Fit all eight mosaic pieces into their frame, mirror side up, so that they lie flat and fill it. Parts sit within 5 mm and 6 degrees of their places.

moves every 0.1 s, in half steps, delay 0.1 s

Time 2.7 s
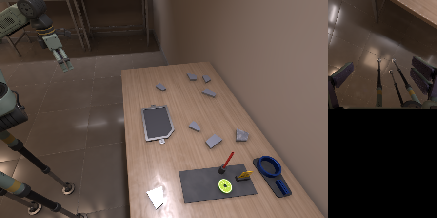C547 R384617429508600500560496420120e298597427

hold
B503500500
B511500500
B522500500
B533500500
B543500500
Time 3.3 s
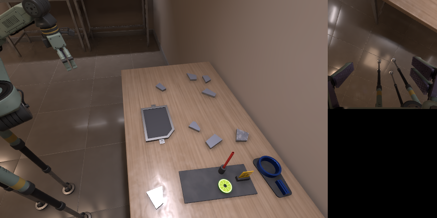C547 R390617433508600501560496420120e305597431

B552500500
B558499500
B563499500
B567499500
B569500499
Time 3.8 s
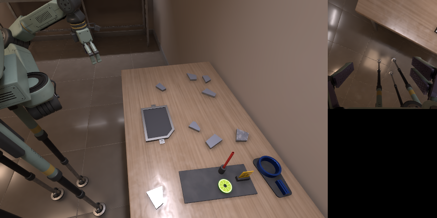C547 R417617449508600501560496420120e332597448

B568500499
B565500500
B561500500
B555500500
B547499500
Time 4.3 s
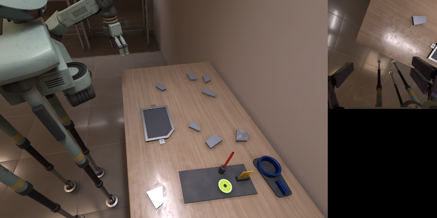C547 R449617469508600500560496420120e361597466

B539499500
B528500500
B517500500
hold
hold
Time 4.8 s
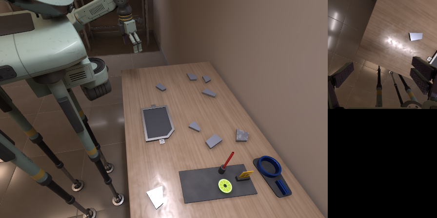C547 R458617474508600500560496420120e372597473

hold
hold
hold
hold
hold
R538510495508494496460e510472494
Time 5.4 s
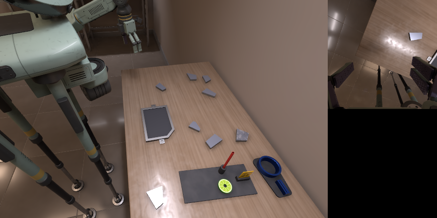C547 R457617474508600500560496420120e372597472

R578520491516486490460e528456498
R598526489520484486460e546472517
R600526491522484480460e552492529
R598526491520486474460e557514539
R600524487518486470500e554514535
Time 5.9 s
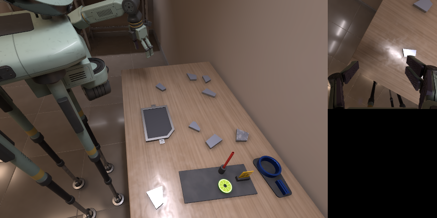C547 R480623472520596519570499429090e384592477

R602526487516486468500e552510529
R600524489514486466500e558524535
R602524489510488464500e560530535
R598524489506490464500e556518523
R598524487504490466500e554510519
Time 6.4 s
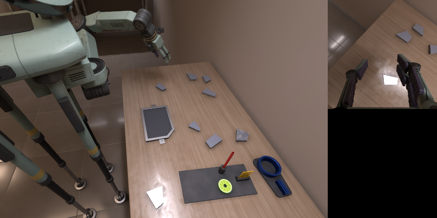C547 R507630469543584532576485437067e399596485

R596522485500490470500
R600526485494492474500
R600526487488492480500
R600526487486492484500
R600526487486492486500
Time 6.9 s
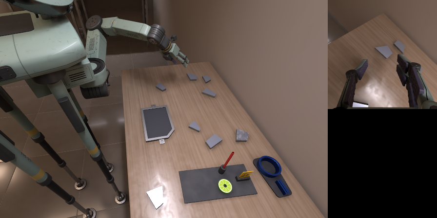C547 R530636466556577532577468445067e420598490

R588524487486492488500
R576520489488492488500
R544512493
hold
hold
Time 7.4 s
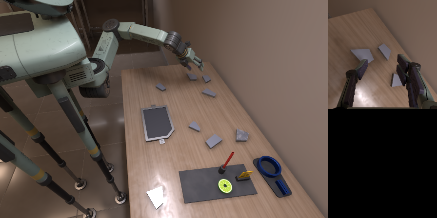C547 R548641464560575529577457453067e433601490

hold
R514502506488492506504
R526506512478484512500
R532508512474480516500
R530508512476478516500
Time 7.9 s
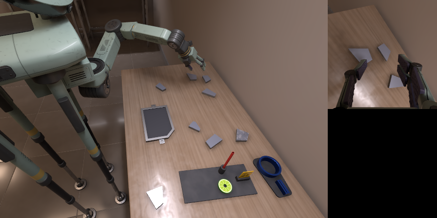C547 R553642466552582524584457465071e440602489

R530508510478476516500
R530508510478478516500
R530508512478478516500
R530506512480476518500
R530508512482474518500
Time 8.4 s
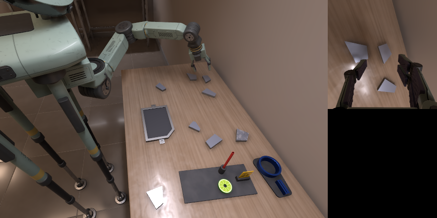C547 R560644469536592516593466490071e455602485

R530508512482474518500
R530508512484476518500
R528510510486476518500
R526516508486474520500
R520524508486474520500
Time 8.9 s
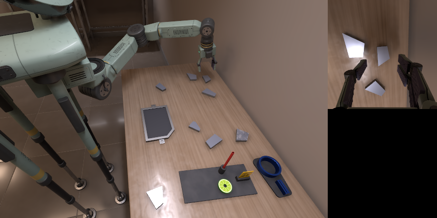C547 R568646472515599507597484516071e472604476

R510530504488476520500
R502530500490476518500
R500518498496486510500
hold
hold
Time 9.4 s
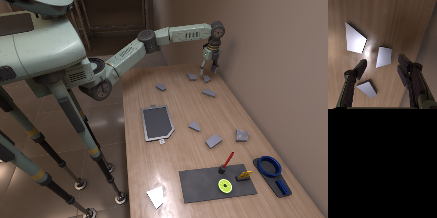C547 R570652472500600500594500534071e480607471

R500500500500500500500
hold
hold
R506520500500502500489
R510538500
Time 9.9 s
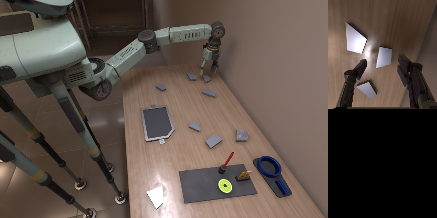C547 R570652472500600500594500534071e481607471

R510544500500502500500
R504534500
R500524500
R500516500
R502508500
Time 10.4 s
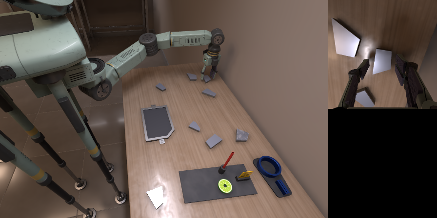C547 R571662472500600500594500533060e481612471

R500504500
hold
hold
hold
R500500500500500500478
hold
